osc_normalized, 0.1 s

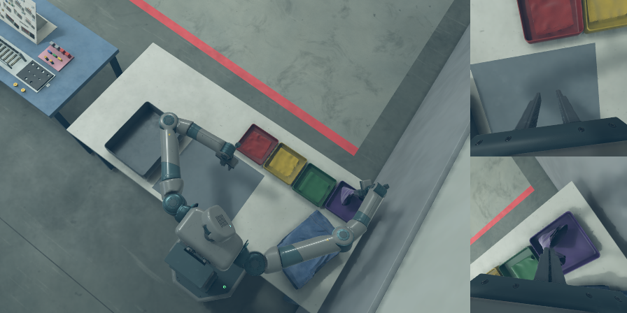R 775 -515 964, 15 15 -98, -68 -70 -22, 3. L 463 198 947, 0 0 -100, -3 -100 0, 40. Base. Camera -114 -152 2976, 30 16 -94, 58 -82 5

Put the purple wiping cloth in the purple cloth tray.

[-0.030, -0.019, -0.041, 0.022, -0.017, 0.001, 1.00, 0.000, 0.000, 0.000, 0.000, 0.000, 0.000, 0.37, 0.000, 0.000, 0.000]
